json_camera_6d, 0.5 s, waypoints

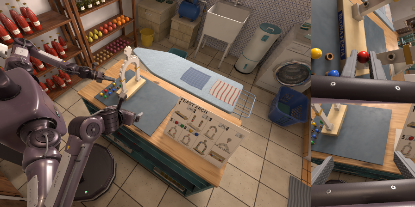R -124 35 701, 18 -13 98, 95 29 -13, 110. L -324 -181 1150, 89 17 43, 45 -5 -89, 20. Base. Camera 968, 6 -58 -81
{"right": {"position": [-0.124, 0.035, 0.701], "rotation": [0.270, -0.947, -0.172, 0.946, 0.294, -0.134], "gripper": 0.110}, "left": {"position": [-0.324, -0.181, 1.150], "rotation": [0.132, -0.984, 0.122, 0.446, -0.051, -0.894], "gripper": 0.020}, "base": [0.000, 0.000, 0.000]}

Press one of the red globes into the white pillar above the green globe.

{"right": {"position": [-0.124, 0.035, 0.701], "rotation": [0.270, -0.948, -0.171, 0.946, 0.294, -0.134], "gripper": 0.110}, "left": {"position": [-0.308, -0.186, 1.130], "rotation": [-0.065, -0.938, 0.341, 0.049, -0.344, -0.938], "gripper": 0.000}, "base": [0.000, 0.000, 0.000]}
